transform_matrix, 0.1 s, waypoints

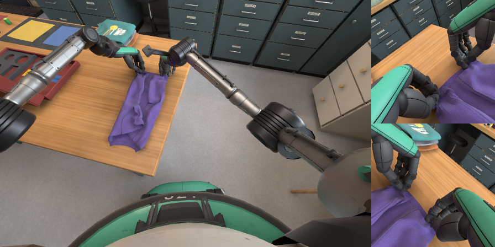R 622 56 18, -3 26 -97, 98 17 2, 0, tips 15 54 118, 22 55 125, 3 51 123, -12 50 121, -28 52 109. L 648 160 18, -15 -21 -97, -80 60 -1, 0, tips 17 -50 120, 22 -56 126, 6 -49 123, -12 -47 122, -27 -50 109. Base. Head -4 54. Camera 131 -5 478, 46 -4 -88, -7 -100 1
right matrix: -0.173 0.985 -0.026 0.622 0.950 0.173 0.260 0.056 0.261 0.020 -0.965 0.018; gripper: 0.000; thumb: 0.015 0.054 0.118; index: 0.022 0.055 0.125; middle: 0.003 0.051 0.123; ring: -0.012 0.050 0.121; little: -0.028 0.052 0.109
left matrix: -0.583 -0.799 -0.146 0.648 -0.770 0.601 -0.214 0.160 0.259 -0.013 -0.966 0.018; gripper: 0.000; thumb: 0.017 -0.050 0.120; index: 0.022 -0.056 0.126; middle: 0.006 -0.049 0.123; ring: -0.012 -0.047 0.122; little: -0.027 -0.050 0.109
base: 0.000 0.000 0.000
head: -0.069 0.942

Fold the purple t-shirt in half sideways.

right matrix: -0.164 0.986 -0.035 0.620 0.951 0.167 0.260 0.056 0.262 0.009 -0.965 0.020; thumb: 0.020 0.077 0.102; index: 0.020 0.034 0.114; middle: 0.005 0.044 0.120; ring: -0.012 0.050 0.122; little: -0.028 0.053 0.109
left matrix: -0.572 -0.807 -0.148 0.646 -0.779 0.591 -0.210 0.160 0.257 -0.004 -0.966 0.022; thumb: 0.021 -0.079 0.101; index: 0.019 -0.030 0.113; middle: 0.005 -0.042 0.119; ring: -0.012 -0.048 0.122
head: -0.051 0.941
